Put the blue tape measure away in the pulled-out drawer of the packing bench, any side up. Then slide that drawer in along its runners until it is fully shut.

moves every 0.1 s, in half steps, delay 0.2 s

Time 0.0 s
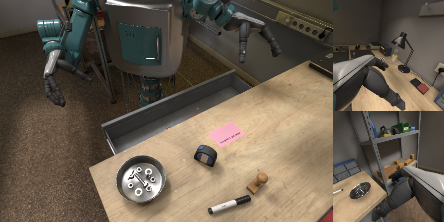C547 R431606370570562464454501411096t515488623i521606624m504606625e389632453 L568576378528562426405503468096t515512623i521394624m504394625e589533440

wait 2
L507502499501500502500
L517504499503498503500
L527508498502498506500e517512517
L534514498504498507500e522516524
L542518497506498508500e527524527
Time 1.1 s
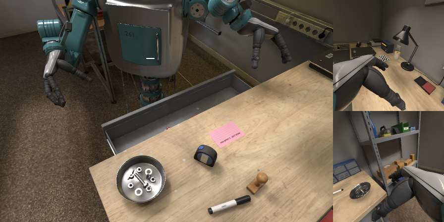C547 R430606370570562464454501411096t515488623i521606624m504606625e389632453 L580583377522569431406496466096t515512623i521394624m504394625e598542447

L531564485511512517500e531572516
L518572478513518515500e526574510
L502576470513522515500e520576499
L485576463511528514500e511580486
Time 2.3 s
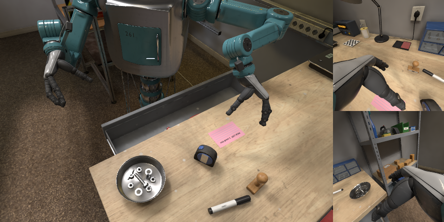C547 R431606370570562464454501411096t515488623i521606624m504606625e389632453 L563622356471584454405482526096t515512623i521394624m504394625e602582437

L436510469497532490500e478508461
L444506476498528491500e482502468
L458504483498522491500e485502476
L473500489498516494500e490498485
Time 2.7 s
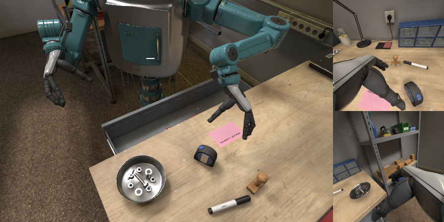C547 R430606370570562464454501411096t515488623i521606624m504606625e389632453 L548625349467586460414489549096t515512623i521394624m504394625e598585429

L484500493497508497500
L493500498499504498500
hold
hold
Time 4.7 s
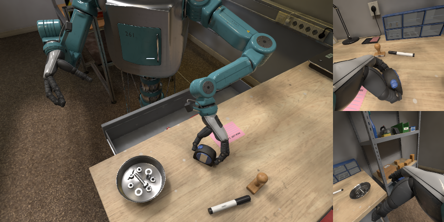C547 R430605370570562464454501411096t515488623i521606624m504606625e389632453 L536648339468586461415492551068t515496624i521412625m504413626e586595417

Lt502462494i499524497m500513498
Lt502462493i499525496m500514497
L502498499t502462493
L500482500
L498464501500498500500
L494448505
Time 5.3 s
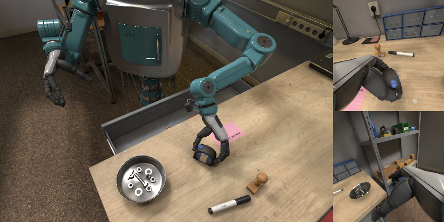C547 R431606370570562464454501411096t515488623i521606624m504606625e389632453 L537647339468586461415492551064t515494624i521415625m504414625e586595417

L490442510
L489450512
L489464509
L494482505
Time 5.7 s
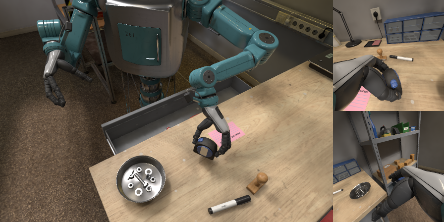C547 R431605370570562464454501411096t515488623i521606624m504606625e389632453 L535636341469586460414492551064t515493624i521415625m504414625e587592416

L498492501
hold
hold
L490500510500510500500
L479502522500520500500
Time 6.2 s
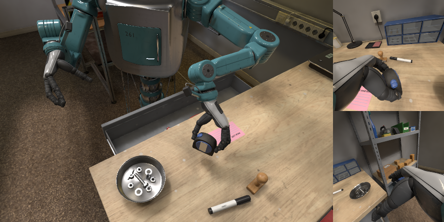C547 R431606370570562464454501411096t515488623i521606624m504606625e389632453 L534634342469586460414492551064t515493624i521415625m504414625e587591416

L470506532500528500500
L464506538500534500500
L460506540500538500500
L462506542500538500500
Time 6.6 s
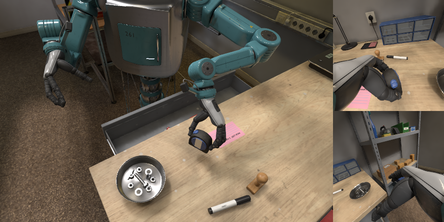C547 R431605370570562464454501411096t515488623i521606624m504606625e389632453 L529635347463586466423492564064t515493624i521415625m504414625e589591419

L462506542501538502500
L460506540501538502500
L459508541500538500500
L459508541500538500500
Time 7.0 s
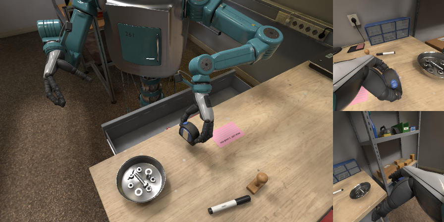C547 R431605370570562464454501411096t515488623i521606624m504606625e389632453 L521636356455586477444492582064t515493624i521415625m504414625e593590423

L460506540500538500500
L460504540501538502500
L460506540501538502500
R501504504t500502501i500498501m500497500 L460506540500538500500e500494500
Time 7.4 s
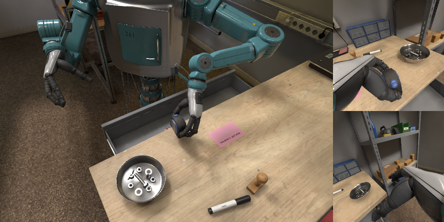C547 R431606370570562464454501411096t515488623i521606624m504606625e389632453 L512638365451586490468492595064t515493624i521415625m504414625e594590425

R508522519502500496500t500504501i500495501m500495500 L459506541500538500500
R515542537504502492500m500495500 L458504540498536501500
R523564554506504485500t500506501i500494500m500495500 L458506540501536502500
R529578567506504482500t500506500i500495500m500495500 L459508541501538502500
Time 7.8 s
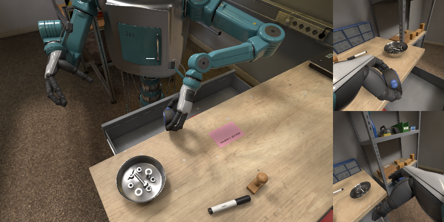C547 R432609373571561465454503411096t515491624i521602625m504603625e390636458 L503640374450586505496492600064t515493624i521415625m504414625e594590424

R531586573508502481500t500505500i500495500m500495500 L458508540500538500500
R531586573507502484500t500504500i500495500m500495500 L458512540500538500500
R531586573509502482500t500505500i500495500m500495500 L458518540500538500500
R531586573508502481500t500505500i500495500m500495500 L458530540500538500500
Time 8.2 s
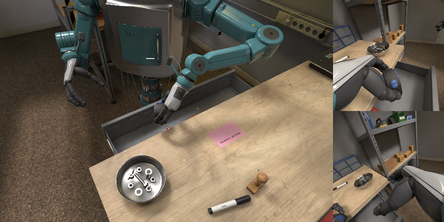C547 R438625387577553465452513413083t515498624i521595625m504597625e395647480 L494642383453586518523492597064t515493624i521415625m504414625e591591422

R530588571506502482500t500505500i500495500m500495500 L459550539501536502500
R532590567507502484500t500505500i500495500m500495500 L462570536501532502500
R528596557507502487500t500505500i500495500m500495500 L475588526500522500500e471536487
R527600545506502488500t500505500i500495500m500495500 L486602514500512500500e474540493
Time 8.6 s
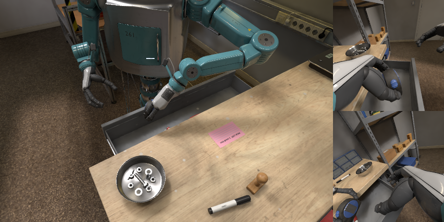C547 R445643402583544466453523415072t515503624i521589625m504591625e401650506 L485650392459586531548492587064t515493624i521415625m504414625e586597418

R522600531505502491500t500504500i500495500m500495500 L495608507e477546501
R520596518504502492500t500504500i500495500m500495500 L498604501
R515592506t500504500i500495500m500495500 L500582500
R512590498t500504500i500495500m500495500 L500560500
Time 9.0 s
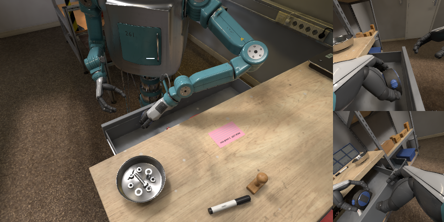C547 R450663410586539467454530416060t515508624i521583625m504585625e404647518 L483672395462586534555492583064t515493624i521415625m504414625e580606417

R509576492502500499500t500504500i500495500m500495500 L502540499
R506558492t500504500i500495500m500495500 L500528500t502471496i500519498m501510499
R502532496t500504500i500495500m500495500 L502514499t501490500i500506500m500504500
Rt500504500i500495500m500495500 Lt500501500i500499500m500499500
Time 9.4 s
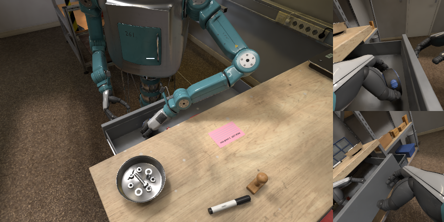C547 R453680410587537467455532417049t515513624i521577625m504578625e404648516 L483684395462586534555492583064t515493624i521415625m504414625e578611418

R500502500t500504500i500495500m500495500 Lt500501500i500499500
Rt500504500i500495500m500495500 Lt500501500i500498500m500498500
Rt500504500i500495500m500495500 Lt500501500i500498500m500498500
Rt500505500i500495500m500495500 Lt500505500i500495500m500495500
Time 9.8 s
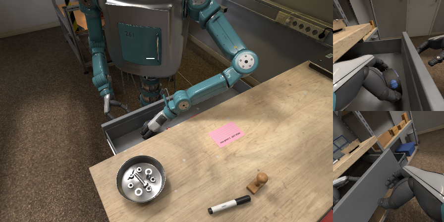C547 R453683409587537467454532417039t515518624i521571625m504572625e404648515 L483685395462586534555492583068t515496624i521414625m504412625e578612418

Rt500505500i500495500m500495500 Lt500510500i500490500m500490500
Rt500505500i500495500m500495500 Lt500508500i500490500m500491500
Rt500505500i500495500m500495500
Rt500505500i500495500m500495500
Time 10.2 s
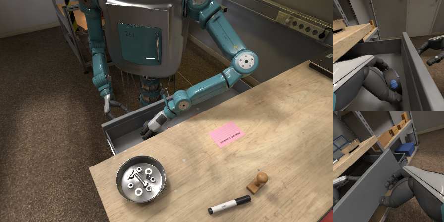C547 R453683409587537467454532417027t516523624i521564625m504566625e404648515 L483685395462586534555492583083t515503625i521406625m504405626e578612418

Rt500505500i500495500m500495500 Lt500499500
Rt500505500i500495500m500495500
Rt499505500i500495500m500495500
Rt499505500i500494500m500495500
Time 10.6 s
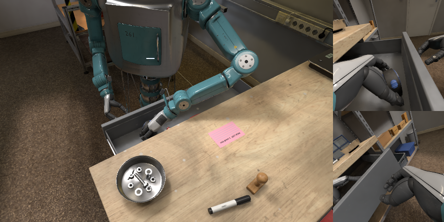C547 R453683409587537467454532417016t516528625i521558626m504560625e404648516 L483685395462586534555492583089t515505624i521401625m504401625e578612418

Rt500505500i500494500m500495500
Rt500506500m500495500
Rt500506500m500496500 L498494501
Rt500506500 L500472500
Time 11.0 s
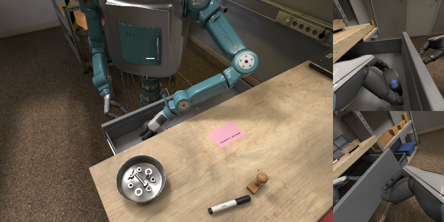C547 R453683409587537467454532417004t515534625i521552626m504554626e404648516 L483685395462586534555492583088t515505624i521401625m504401625e578612418

R502500496t500506500 L500446500
R512500483t500505498i500496498m500498499 L502420499
R522500467t501514495i499491496m500495498 L500402500
R527498454t503522490i498485493m500492496 L502394499
